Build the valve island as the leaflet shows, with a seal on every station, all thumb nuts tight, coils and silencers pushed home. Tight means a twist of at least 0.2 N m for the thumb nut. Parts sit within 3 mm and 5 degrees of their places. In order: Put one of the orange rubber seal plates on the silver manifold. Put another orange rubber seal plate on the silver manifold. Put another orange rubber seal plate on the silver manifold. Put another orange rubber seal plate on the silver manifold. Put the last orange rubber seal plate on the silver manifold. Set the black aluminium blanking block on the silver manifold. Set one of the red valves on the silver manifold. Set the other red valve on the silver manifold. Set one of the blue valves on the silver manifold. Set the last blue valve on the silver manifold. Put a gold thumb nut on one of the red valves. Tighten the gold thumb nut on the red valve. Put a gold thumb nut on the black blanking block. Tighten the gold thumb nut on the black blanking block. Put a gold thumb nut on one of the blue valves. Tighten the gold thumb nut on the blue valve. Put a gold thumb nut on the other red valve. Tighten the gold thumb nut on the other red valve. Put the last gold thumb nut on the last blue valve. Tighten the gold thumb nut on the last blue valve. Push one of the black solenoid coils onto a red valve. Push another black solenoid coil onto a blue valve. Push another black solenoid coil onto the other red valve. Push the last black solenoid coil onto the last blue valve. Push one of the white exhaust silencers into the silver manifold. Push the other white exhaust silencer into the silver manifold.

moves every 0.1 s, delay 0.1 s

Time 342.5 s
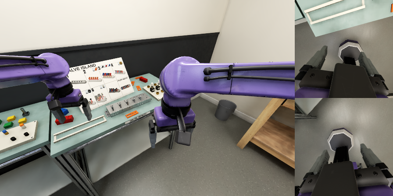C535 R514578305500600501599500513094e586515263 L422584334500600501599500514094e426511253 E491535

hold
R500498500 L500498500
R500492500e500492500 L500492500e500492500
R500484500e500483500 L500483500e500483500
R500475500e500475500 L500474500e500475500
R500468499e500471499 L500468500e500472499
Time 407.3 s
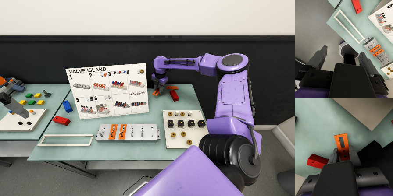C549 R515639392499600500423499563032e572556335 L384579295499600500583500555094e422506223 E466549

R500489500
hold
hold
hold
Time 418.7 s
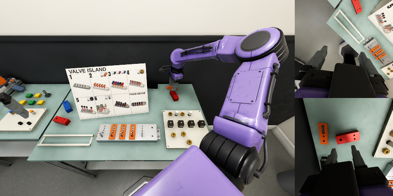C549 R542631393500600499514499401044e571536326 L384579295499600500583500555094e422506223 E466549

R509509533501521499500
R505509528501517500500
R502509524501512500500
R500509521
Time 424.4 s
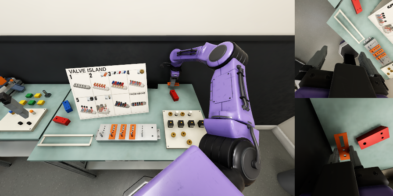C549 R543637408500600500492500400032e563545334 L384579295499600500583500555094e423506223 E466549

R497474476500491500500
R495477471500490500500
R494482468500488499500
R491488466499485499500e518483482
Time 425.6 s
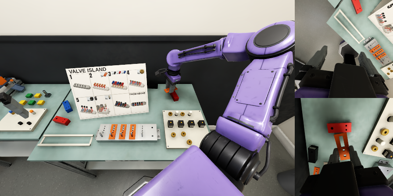C549 R531626376501600500543500410032e575529319 L384579295499600500583500555094e422506223 E466549

R472498456499480500500
R472498456499480500500
R472498456499480500500e499494494
R473498457499480501500
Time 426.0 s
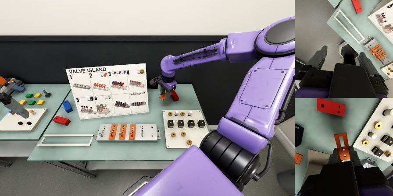C549 R522625363502600501562499422032e575526316 L384579295499600500583500555094e422506223 E466549

R474499458499480501500
R474500457500480500500e495495498
R473501455500480500500
R472502452500480500500
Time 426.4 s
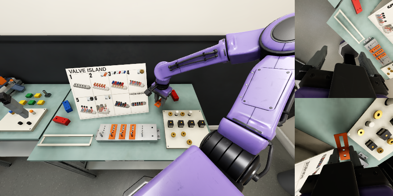C549 R513625349501600501578499437032e573524315 L384579295499600500583500555094e422506223 E466549

R471502450499480500500e485493502
R470503450499480500500
R470503452499480501500
R471504455499480501500e476495506
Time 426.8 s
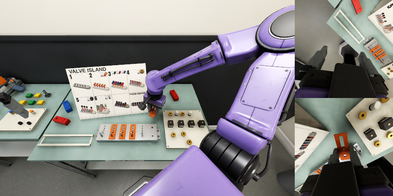C549 R504625334502600501590499456032e567521316 L384579295499600500583500555094e423506223 E466549

R473504458499481501500
R476506462499481501500
R479506469499481501500e476500508
R483507477500482500500
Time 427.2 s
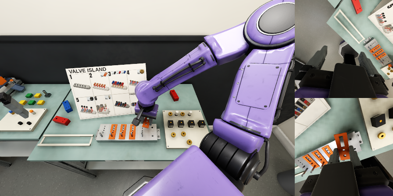C549 R495627321501600501597499477032e558520317 L384579295499600500583500555094e423506223 E466549

R488507485500484500500
R492507491500487500500e491506508
R495506495499491501500
R498504498
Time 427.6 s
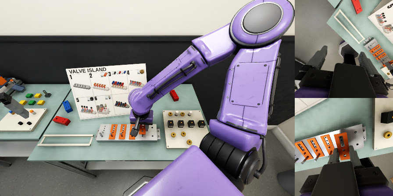C549 R491629316501600501600499494032e554521320 L384579295499600500583500555094e423506223 E466549

R499502499500497501500
hold
hold
hold
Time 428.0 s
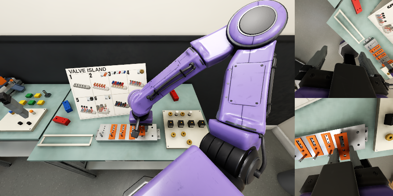C549 R490630315500600501600500498032e554522321 L384579295499600500583500555094e422506223 E466549

hold
R500501500
R500503499
R500504499
R500504500
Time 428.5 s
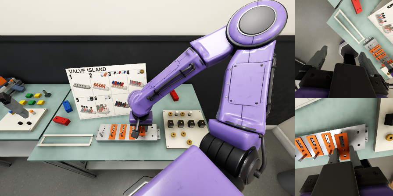C549 R490631315500600501600500498032e554522321 L384579295499600500583500555094e422506223 E466549

R500505500
R500506501
R500507501
R500507501
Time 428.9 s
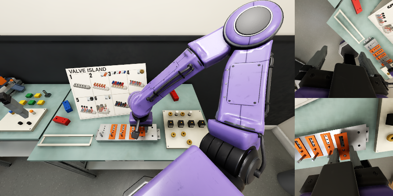C549 R490632315500600501600500498032e552522321 L384579295499600500583500555094e422506223 E466549

R500509500
R500511500
R500512500
R500511500
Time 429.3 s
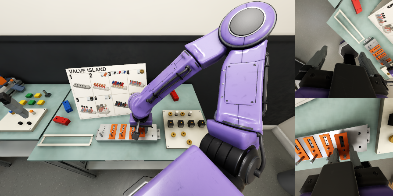C549 R490635316500600501600500498032e551522322 L384579295499600500583500555094e422506223 E466549

R500510500
R500509499
R500508500
R500507500
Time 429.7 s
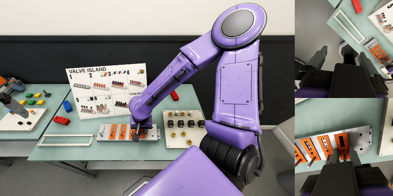C549 R490639315500600501600500498032e547523323 L384579295499600500583500555094e422506223 E466549

R500506500e496504504
R500506500
R500505500
R500504500
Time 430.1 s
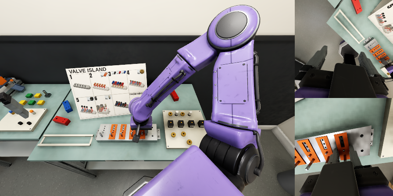C549 R490641315500600501600500498032e546525324 L384579295499600500583500555094e422506223 E466549

R500503500
R500502500500500500515
R500501500500500500509
hold
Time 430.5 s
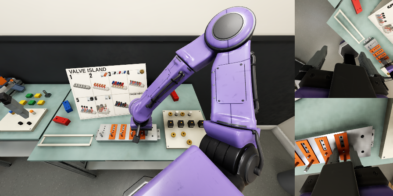C549 R490642316500600501600500498046e545525325 L384579295499600500583500555094e423506223 E466549

hold
hold
hold
R500489500
R500478500
